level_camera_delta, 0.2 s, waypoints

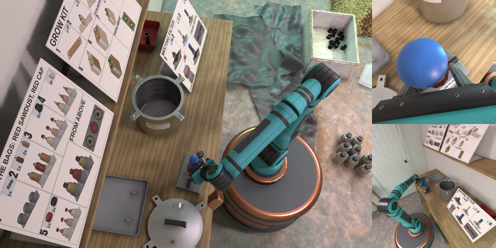R 60 1469 526, -43 78 45, 72 0 70, 74. Base. Camera 1546, 2 89 45, 100 -2 0

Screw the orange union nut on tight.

R500499500500439501500 B500500500
